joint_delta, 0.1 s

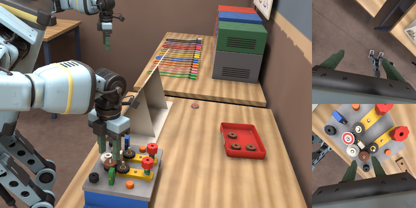R joints 72 98 -59 126 89 -80 -10, 322 -461 141, 0 0 -100, 64 -77 0, 43. L joints 115 75 -86 117 -87 95 -137, 411 381 208, 0 0 -100, 0 -100 0, 110. Torso joints 444. Base. Camera 243 -1173 654, 25 86 -45, 97 -25 6

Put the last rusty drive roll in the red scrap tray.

R483494483494480527513500
